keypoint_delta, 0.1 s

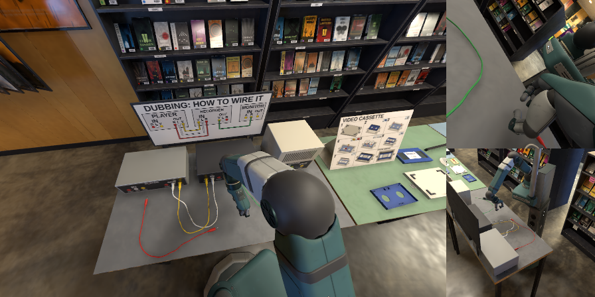R 72 691 207, -9 99 -5, 47 0 -88, 11, tips 17 28 107, 17 66 108, 7 44 74. Base. Head 57 51. Camera 750, 0 78 62, 100 0 0

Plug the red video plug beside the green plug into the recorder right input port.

R500500500t500500500i500500500m500500500 B491500499
